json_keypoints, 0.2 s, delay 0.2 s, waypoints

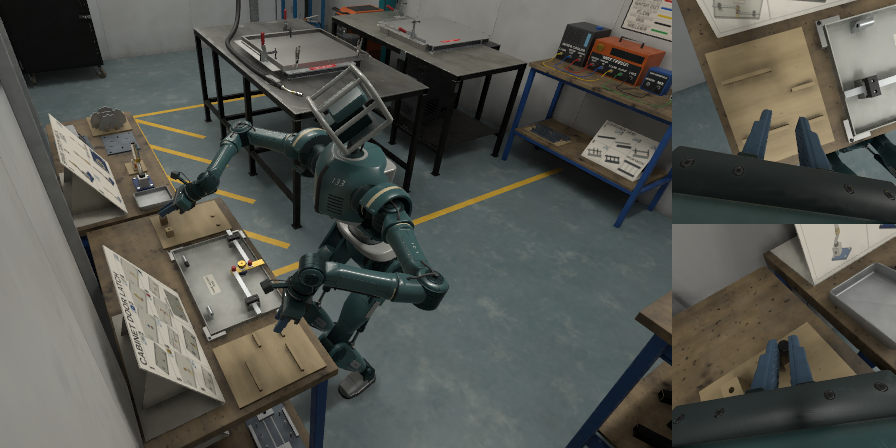R 574 -383 63, 73 -36 -58, -44 -90 0, 13. L 480 337 138, 32 -21 -92, -53 -85 0, 30. Base. Camera 813 1014 1055, -46 -64 -62, -83 55 5
{"right": {"points": [485.5, -339.0, 132.1, 580.7, -368.0, 63.1, 566.3, -397.1, 63.0]}, "left": {"points": [441.2, 362.1, 248.8, 466.8, 315.8, 138.2, 493.5, 358.4, 138.0]}, "base": [0.0, 0.0, 0.000]}

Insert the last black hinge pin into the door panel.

{"right": {"points": [485.8, -337.5, 159.3, 578.0, -372.8, 90.3, 569.0, -390.7, 90.3]}, "base": [-0.6, 0.1, 0.000]}
